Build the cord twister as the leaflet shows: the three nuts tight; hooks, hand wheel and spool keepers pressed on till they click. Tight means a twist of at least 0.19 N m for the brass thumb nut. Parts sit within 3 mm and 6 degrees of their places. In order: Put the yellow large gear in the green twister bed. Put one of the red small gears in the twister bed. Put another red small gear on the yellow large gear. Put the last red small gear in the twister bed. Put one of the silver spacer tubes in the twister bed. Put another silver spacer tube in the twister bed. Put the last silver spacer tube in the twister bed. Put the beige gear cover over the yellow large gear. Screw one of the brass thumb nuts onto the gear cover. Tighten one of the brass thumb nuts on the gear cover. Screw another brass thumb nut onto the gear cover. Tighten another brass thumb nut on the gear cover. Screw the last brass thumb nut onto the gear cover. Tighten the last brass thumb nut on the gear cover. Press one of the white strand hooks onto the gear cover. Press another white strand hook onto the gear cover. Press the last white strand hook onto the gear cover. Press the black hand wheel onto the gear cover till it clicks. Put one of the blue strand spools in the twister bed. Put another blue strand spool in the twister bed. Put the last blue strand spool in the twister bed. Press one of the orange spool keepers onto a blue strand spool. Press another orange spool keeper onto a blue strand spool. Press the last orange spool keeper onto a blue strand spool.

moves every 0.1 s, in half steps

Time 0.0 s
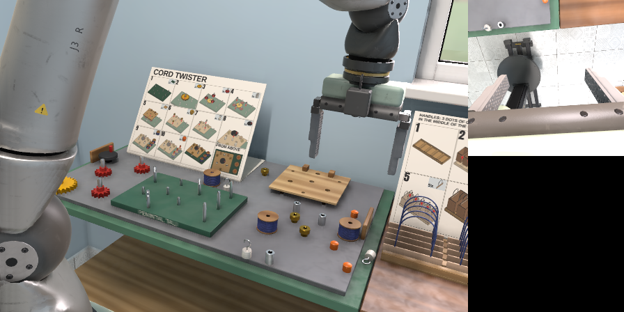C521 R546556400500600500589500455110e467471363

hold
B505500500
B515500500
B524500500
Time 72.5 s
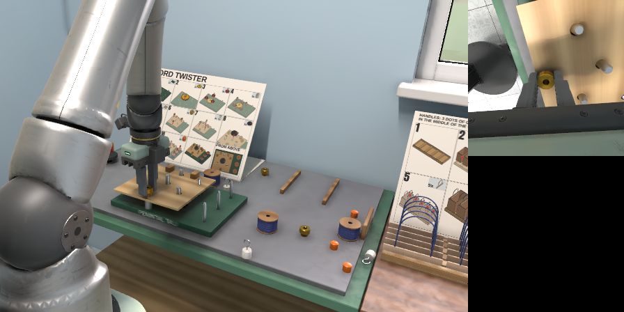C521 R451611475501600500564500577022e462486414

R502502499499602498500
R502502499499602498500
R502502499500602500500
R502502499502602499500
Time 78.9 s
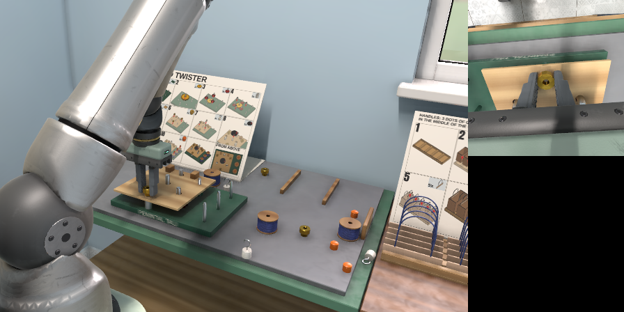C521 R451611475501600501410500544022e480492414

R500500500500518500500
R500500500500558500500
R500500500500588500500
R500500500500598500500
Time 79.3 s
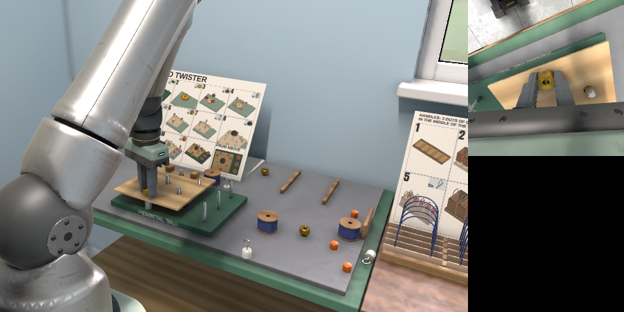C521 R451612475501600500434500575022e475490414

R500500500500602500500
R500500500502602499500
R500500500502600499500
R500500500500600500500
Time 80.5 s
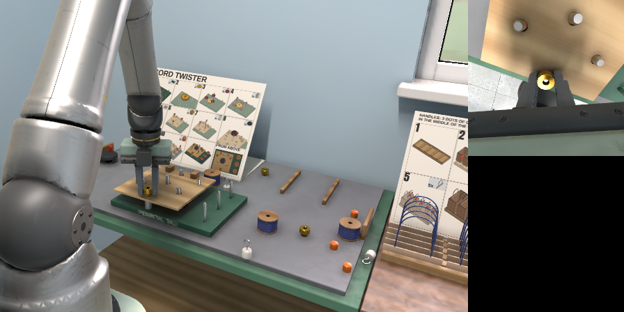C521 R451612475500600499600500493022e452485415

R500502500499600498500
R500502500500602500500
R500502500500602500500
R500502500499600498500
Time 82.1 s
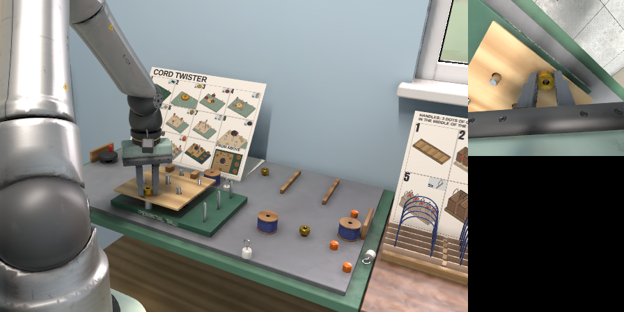C521 R451612475500600500405500469022e425488418

R500500500500500500514
R500500500500500500507
hold
hold
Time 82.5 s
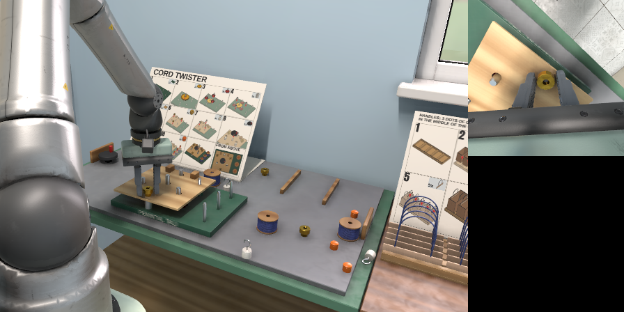C521 R451612475500600500405500469029e425488418

R500500500500496500500
R500502500500464500500
R500502500500424500500
R503500501500404500500
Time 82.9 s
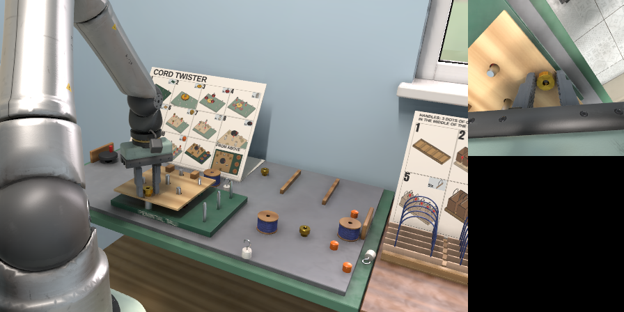C521 R451612475500600500418500442029e428487417

R500498500500400500500
R500500500500400500500
R500500500500398500500
R500500500500398500500
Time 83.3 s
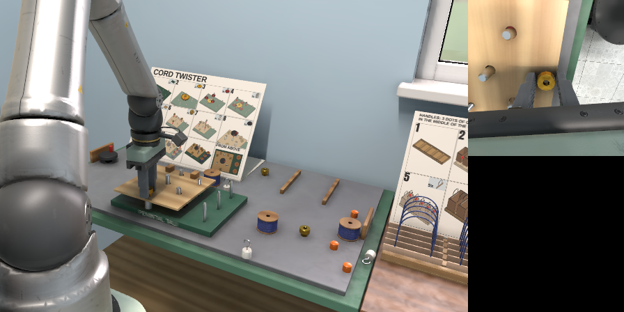C521 R451612475500600500483500401029e436486417

R500500500498400501500
R500500500498400501500
R500500500500400500500
R501500497500400500500
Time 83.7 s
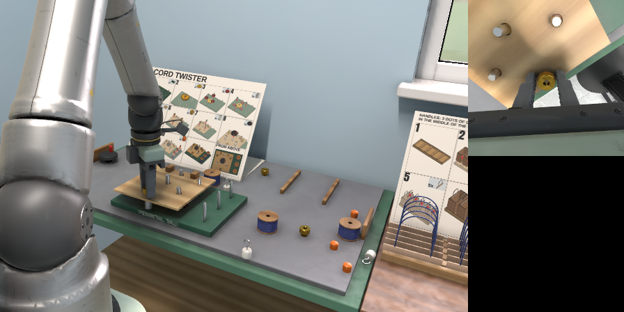C521 R451612475500600500558500418029e443485416

R500500500498400501500
R500500500498400501500
R500500500500398500500
R502500499500400500500
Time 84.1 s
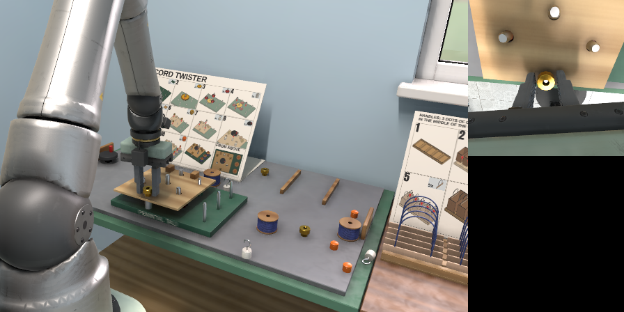C521 R451612475501600499599499483029e450485416

R500500500500400500500
R500500500500400500500
R500500500500400500500
R500500500498400501500
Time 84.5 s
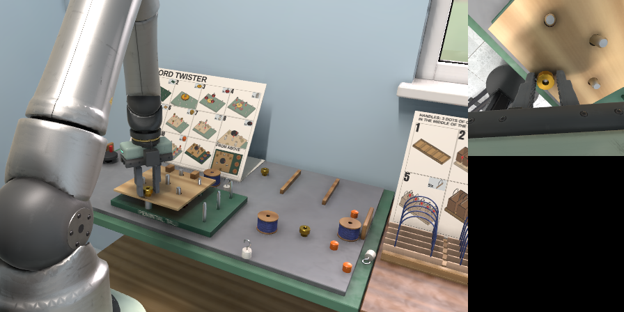C521 R451612475501600500582499558029e458486415

R500500500500400500500
R500500500500398500500
R500500500500398500500
R501500502500400500500
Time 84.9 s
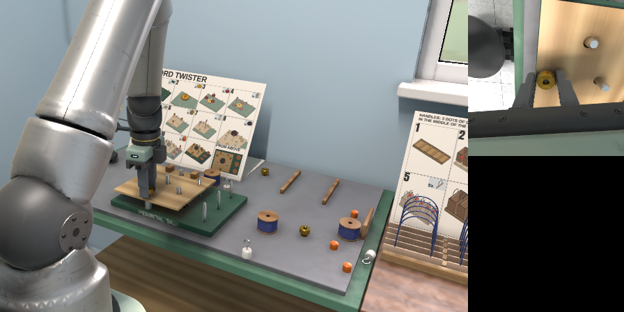C521 R451612475501600500517500599029e465487415

R500500500500400500500
R498500501500400500500
R500502500500400500500
R500500500500400500500
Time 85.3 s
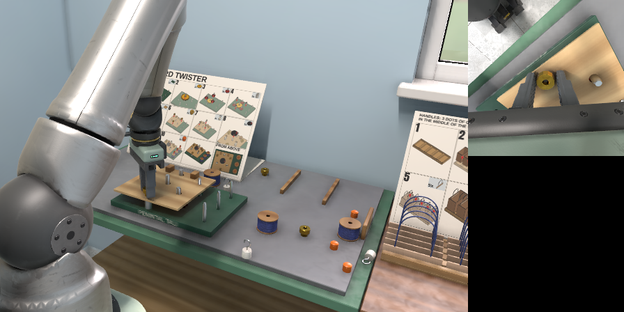C521 R451612475501600501442500582029e474490414

R500500500500402500500
R500500500500434500500
R500500500500476500471
hold
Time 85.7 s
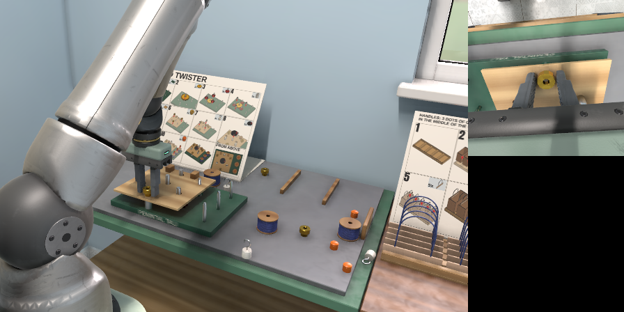C521 R451612475501600501410500544025e479492414

hold
hold
R500500500498504501500
R500502500500536500500
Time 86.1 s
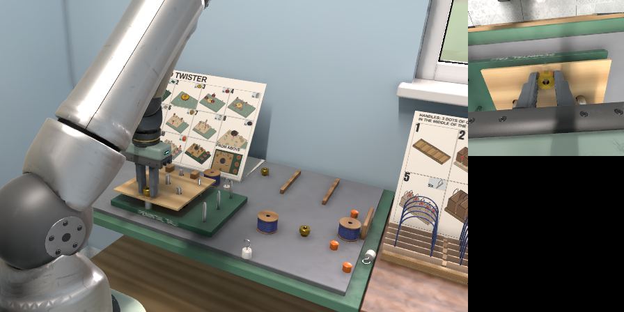C521 R451612475500600501411500545022e479492414

R500502500500576500500
R500502500500596500500
R500502500500602500500
R500502500500602500500
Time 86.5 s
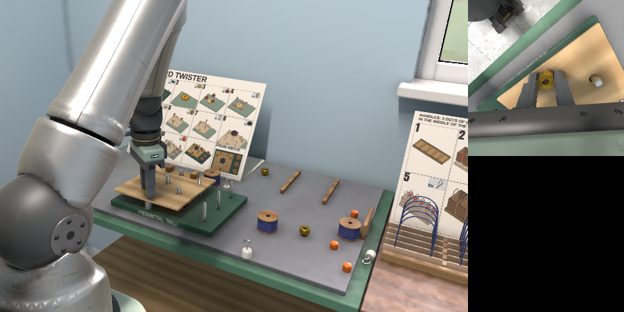C521 R451612475501600500459500591022e472489414

R500502500502600499500
R500502500502600499500
R500502500500600500500
R500502500500602500500
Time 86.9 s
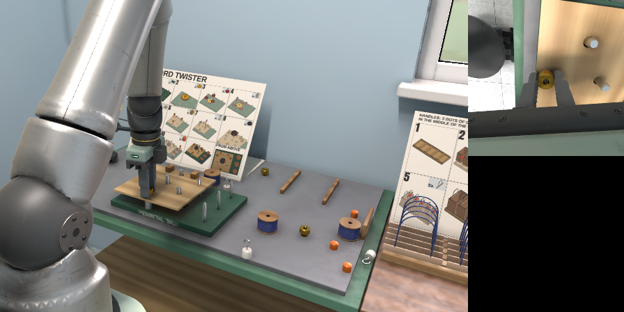C521 R451612475501600500535500593022e463487415

R500502500500602500500
R500502500502600499500
R500502500502600499500
R500502500500600500500
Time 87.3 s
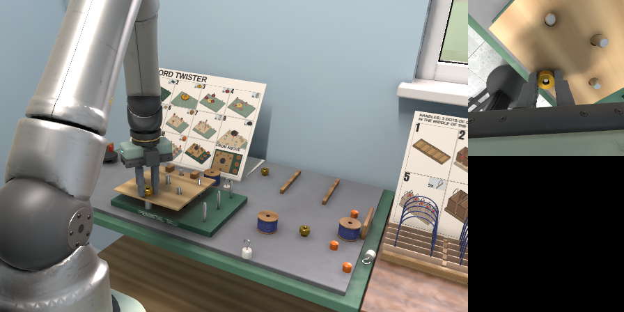C521 R451612475501600500591500541022e456485415

R500502500500600500500
R501502502499600498500
R501502502499600498500
R501502502502602499500
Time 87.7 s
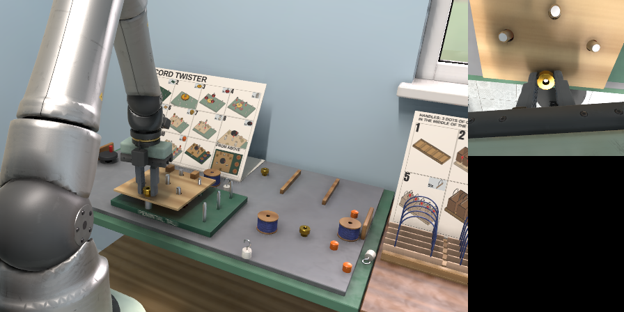C521 R451612475500600499594500465022e449485416

R501502502502602499500
R501502502502600499500
R501502502501600497500
R501502502499600498500
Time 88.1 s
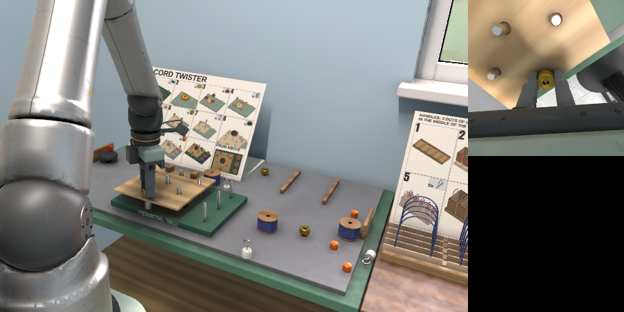C521 R451612475500600499541500409022e441485416

R501502502500602500500
R503502501502602499500
R502502499501600497500
R502502499499600498500e473506503
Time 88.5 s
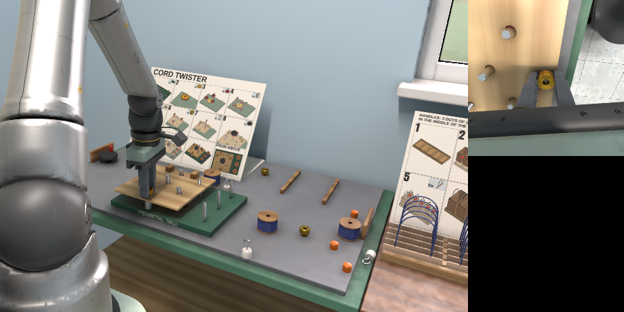C521 R451612475499600500464500407022e434486417

R502502499500600500500
R502502499500600500500
R502502499500598500500
R500502500499566498500
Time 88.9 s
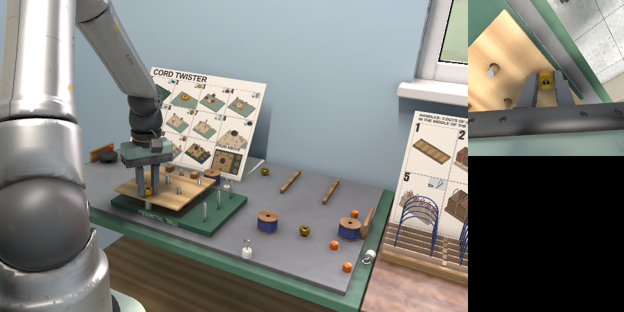C521 R451612475499600500409500458022e427488417

R500502500499524498500
hold
hold
R502502499500500500514
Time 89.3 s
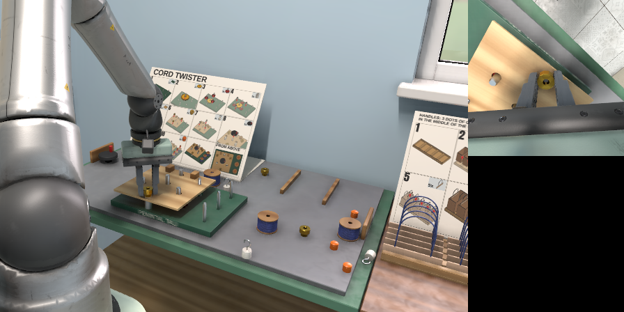C521 R451612475500600500405500469022e426488418

R500502500500500500507
hold
hold
R500500500500482500500
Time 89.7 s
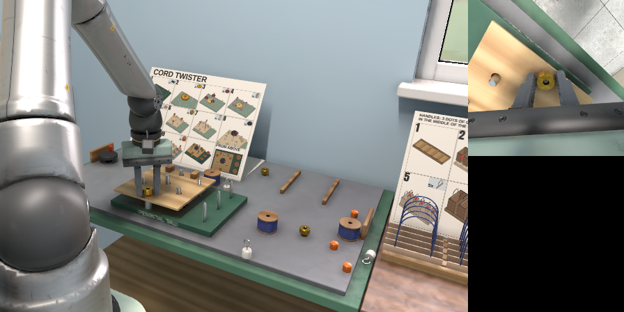C521 R451612475500600500406500467029e426488418

R500500500500442500500
R500500500500412500500
R502498499500402500500
R500500500500400500500
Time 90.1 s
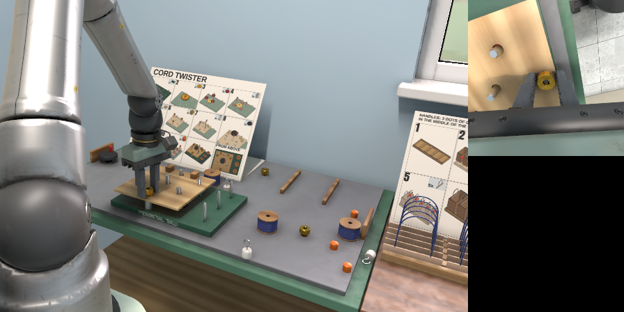C521 R451612475500600500447500416029e432487417

R500500500500398500500
R500500500500398500500
R500500500498400501500
R500500500498400501500
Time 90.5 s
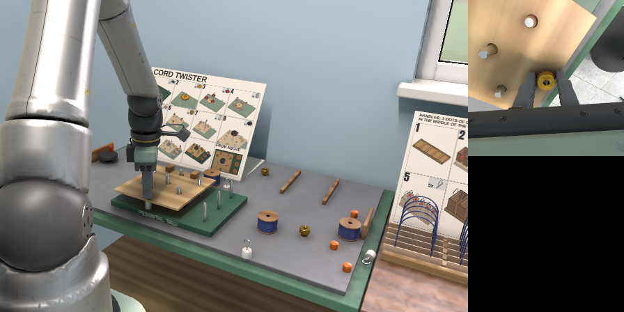C521 R451612475500600499522499402029e439486417

R500500500500400500500
R501500497500400500500
R500500500498400501500
R500500500500400500500
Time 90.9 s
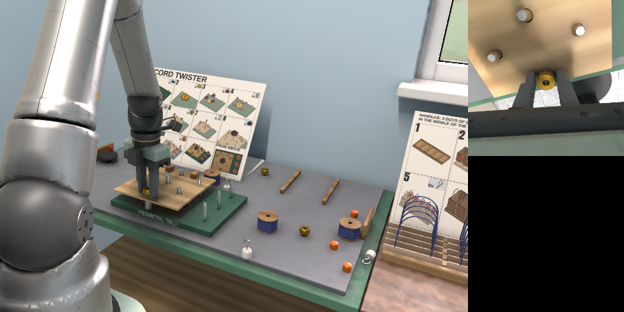C521 R451612475500600499584499446029e447485416

R500500500500400500500
R500500500500398500500
R500500500500398500500
R500500500498400501500
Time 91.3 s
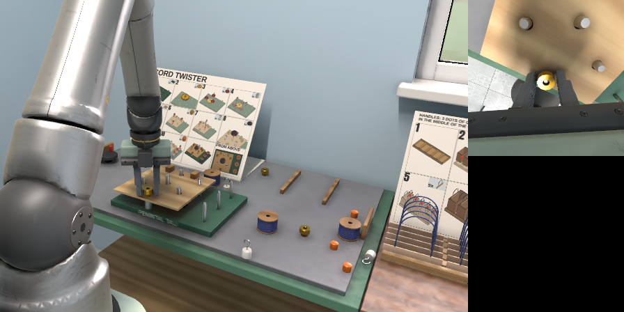C521 R451612475501600500597499522029e454485416

R500500500497400499500
R502502499500400500500
R500500500500400500500
R501500502500400500500
